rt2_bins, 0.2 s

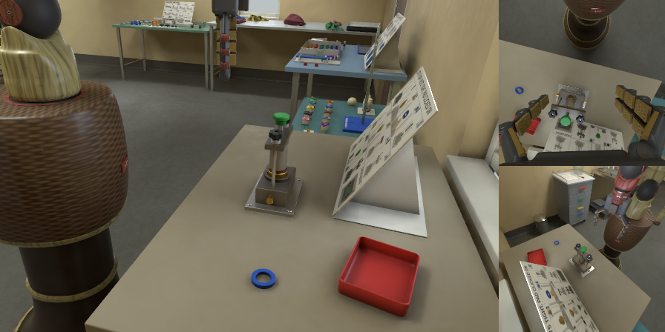R 470 -77 1077, 0 0 -100, 0 100 0, 132. Base. Camera 495 -913 1263, 4 89 -44, 100 -3 3

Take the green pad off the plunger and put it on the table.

0 137 124 128 128 128 105 77 128 128 128
